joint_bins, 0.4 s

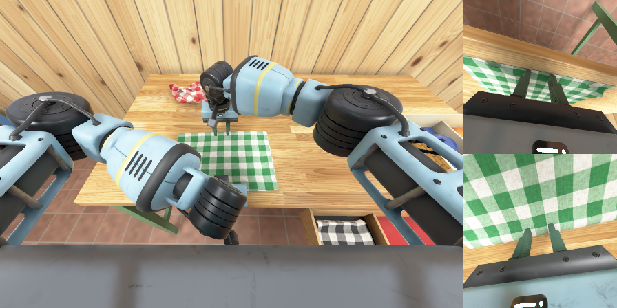R joints 116 -3 -94 54 -93 83 -125, 603 37 819, 4 0 -100, -4 100 0, 34. L joints 115 13 -103 131 -128 98 -59, 375 24 820, 48 2 -88, -3 100 0, 36. Torso joints 356. Base. Head 0 55. Camera 204 0 1246, 57 0 -82, 0 -100 0

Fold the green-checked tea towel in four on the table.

126 128 127 127 127 126 127 79 127 128 126 127 126 127 127 84 128 128 128 128 128 128
